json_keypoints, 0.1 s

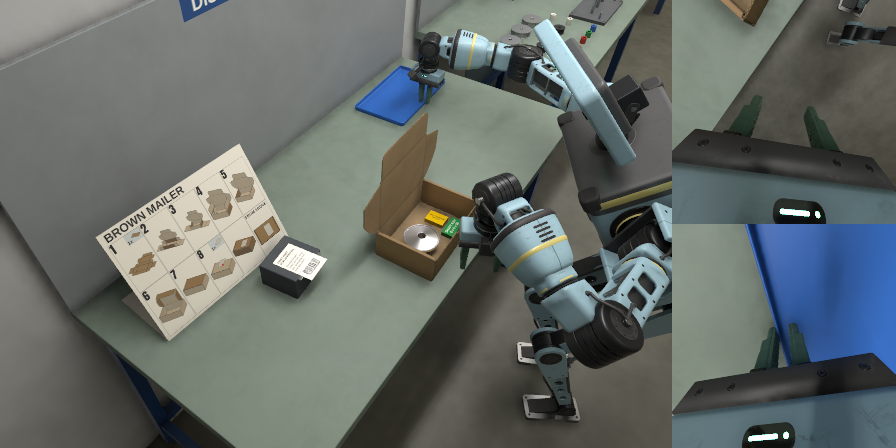R 556 -615 17, 0 1 -100, 90 -44 0, 15. L 441 300 190, -1 0 -100, -100 2 1, 60. Base. Camera 641 1089 1102, 10 -69 -72, -99 -13 -2
{"right": {"points": [555.9, -615.7, 136.6, 539.9, -607.1, 16.7, 571.6, -622.7, 16.5]}, "left": {"points": [441.9, 299.4, 310.2, 400.8, 300.5, 190.6, 480.6, 298.9, 189.8]}, "base": [0.0, 0.0, 0.000]}

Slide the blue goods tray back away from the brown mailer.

{"right": {"points": [556.2, -616.5, 136.6, 535.3, -605.5, 16.6, 578.0, -626.5, 16.6]}, "left": {"points": [441.7, 299.4, 310.4, 400.6, 300.4, 190.8, 480.4, 298.8, 190.0]}}
